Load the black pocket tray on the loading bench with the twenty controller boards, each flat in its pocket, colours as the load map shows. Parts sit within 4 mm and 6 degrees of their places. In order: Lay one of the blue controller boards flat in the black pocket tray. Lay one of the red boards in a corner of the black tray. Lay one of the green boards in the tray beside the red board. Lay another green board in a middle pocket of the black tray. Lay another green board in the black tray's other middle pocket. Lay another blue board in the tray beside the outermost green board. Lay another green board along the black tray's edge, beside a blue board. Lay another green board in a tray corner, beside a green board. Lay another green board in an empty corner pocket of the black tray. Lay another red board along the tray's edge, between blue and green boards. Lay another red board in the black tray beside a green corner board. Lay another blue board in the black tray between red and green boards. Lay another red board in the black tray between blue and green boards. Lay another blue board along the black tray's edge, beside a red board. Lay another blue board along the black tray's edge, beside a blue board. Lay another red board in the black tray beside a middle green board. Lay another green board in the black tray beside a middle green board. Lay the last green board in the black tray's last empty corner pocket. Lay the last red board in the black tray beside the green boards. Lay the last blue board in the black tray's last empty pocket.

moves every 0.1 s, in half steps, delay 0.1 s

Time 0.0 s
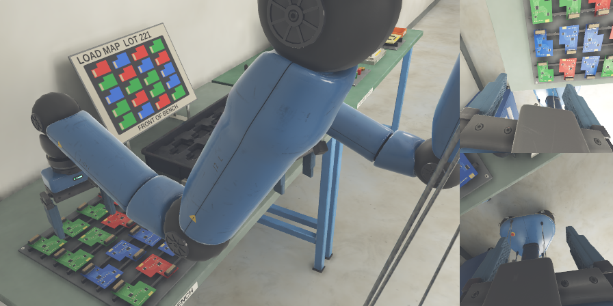C530 R538649470500600500576500565094e598605419 L429629414500600500576500565094e489594368

hold
R500492500
R500478500
R500470500
R500470500
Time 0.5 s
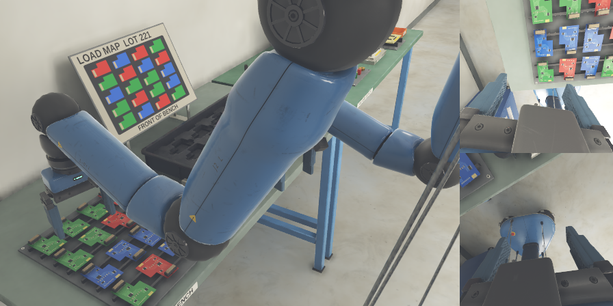C530 R537646470500600500576500565094e597604419 L429629415500600500576500565094e489594369

R502476499
R502482499
R500490500
hold
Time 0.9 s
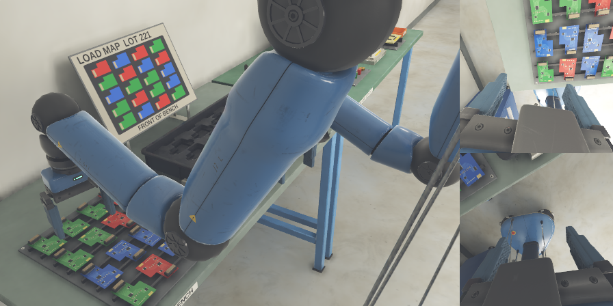C530 R538641470500600500576500565094e596604420 L429629415500600500576500565094e489594369

hold
hold
R500504500 L500504500
R500518500e500518500 L502518499e500518500
R500534500e500536500 L502536499e500536500
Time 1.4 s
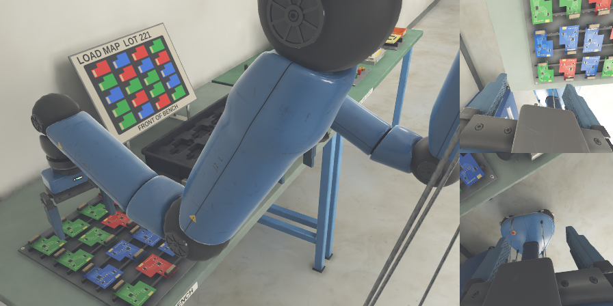C530 R537642470500600500576500565094e596604420 L428630415500600500576500565094e489594369

R500544500e500544500 L500544500e500544500
R500542500e500542500 L498540501e500542500
R500532500e500540500 L500532500e498538501
R500514500e498522501 L500516500e498522501
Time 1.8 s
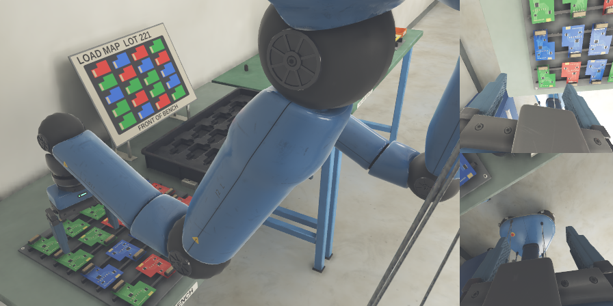C530 R538651470500600500576500565094e596613420 L429639415500600500576500565094e490603368

hold
hold
hold
hold
